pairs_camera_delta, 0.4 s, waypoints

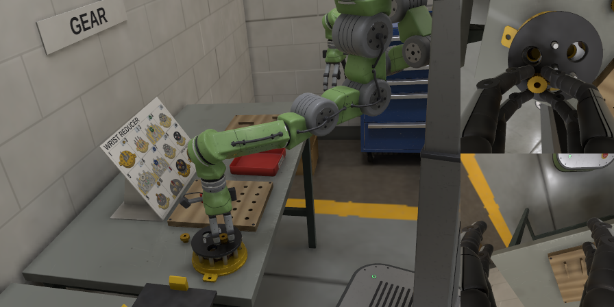R 441 -295 1860, 14 89 44, -54 44 -72, 126, tips 18 -74 147, 18 74 147, -18 74 147, -18 -74 147. L -18 213 1153, 14 89 44, -13 -43 90, 7, tips 18 12 147, 18 -12 147, -18 -12 147, -18 11 147. Base. Camera 761, -14 -89 -44

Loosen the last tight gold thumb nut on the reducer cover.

R: position x=+0 y=+0 z=+0 rotation rx=+0.0 ry=+0.0 rz=+0.1 | L: position x=+1 y=+0 z=+1 rotation rx=-1.6 ry=-10.6 rz=-5.3 grip=-4 thumb thumb_x=+0 thumb_y=-2 thumb_z=-1 index index_x=+0 index_y=+3 index_z=-1 middle middle_x=+0 middle_y=+3 middle_z=-1 ring ring_x=+0 ring_y=-3 ring_z=-1 | base forward=+0 left=+0 turn_left=+0.0
